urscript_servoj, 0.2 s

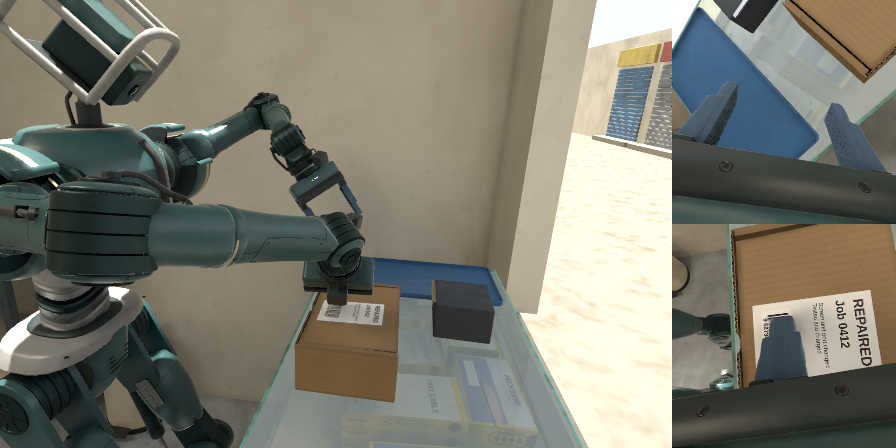R joints 101 31 -111 92 -48 46 -53, 481 -2 108, -5 64 -77, 100 8 0, 0. L joints 130 57 -120 132 -106 63 14, 451 193 193, 59 -10 -80, -74 -46 -49, 80. Torso joints 415. Base. Camera 569 -691 466, -14 94 -30, 99 15 3
servoj([1.7696, 0.5395, -1.9348, 1.6076, -0.8399, 0.7978, -0.9314]) # right
rq_move(255) # right
servoj([2.2686, 0.9948, -2.0958, 2.2970, -1.8415, 1.1057, 0.2461]) # left
rq_move(69) # left
set_torso([0.415])
set_base([0.000, 0.000, 0.0000])

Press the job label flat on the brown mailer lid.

servoj([1.7663, 0.5606, -1.9571, 1.6761, -0.8741, 0.7485, -0.8997]) # right
servoj([2.2676, 0.9947, -2.0964, 2.2972, -1.8428, 1.1070, 0.2464]) # left
